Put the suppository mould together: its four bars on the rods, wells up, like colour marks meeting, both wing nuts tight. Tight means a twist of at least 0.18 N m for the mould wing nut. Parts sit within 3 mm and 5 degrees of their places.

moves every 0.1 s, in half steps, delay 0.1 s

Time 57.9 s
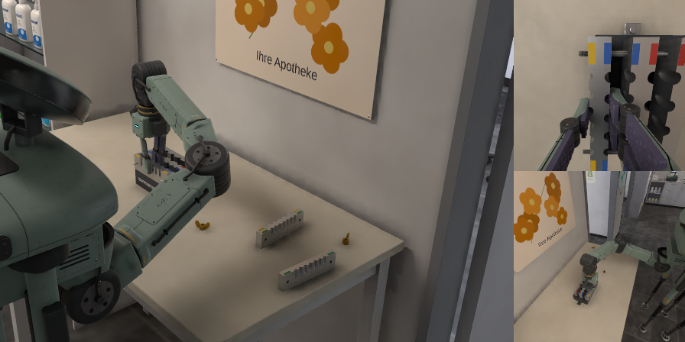C525 R439685642500600499575500566020e479650565

R500500500500500500515
R500500500500500500505
hold
hold
R500496500
R500480500
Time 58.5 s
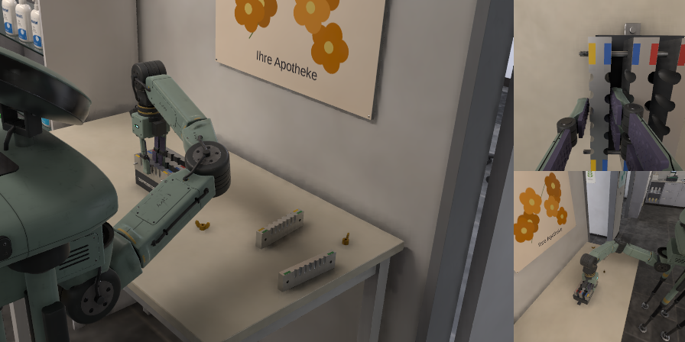C525 R439684642500600500575500566025e479649565

R497462499502500499500
R491452491505500496500
R483456479509500491475
R473476467514500484500
R465504461517500480500
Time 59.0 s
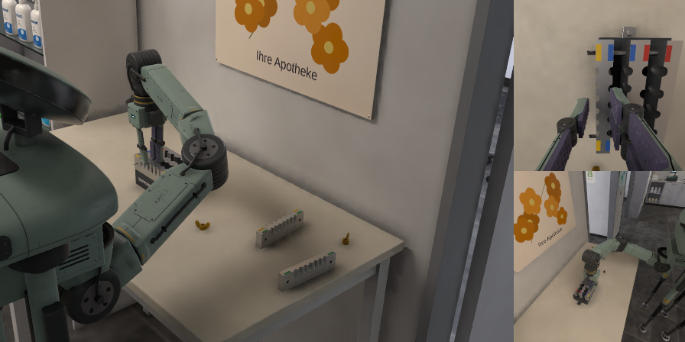C525 R437676640504600503575495566024e478644564

R473536473516500483500
R488558488510500488500
R505556506505500493500
R514542515
R520520517
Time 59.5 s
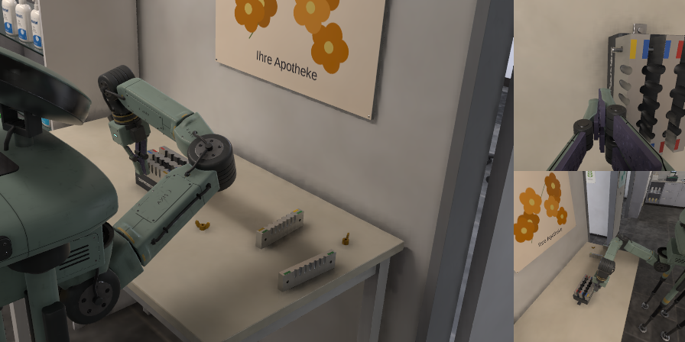C525 R432684635517597515573478564000e482644560

R521506516
R521502516
R522502518
R521502516
R521500516
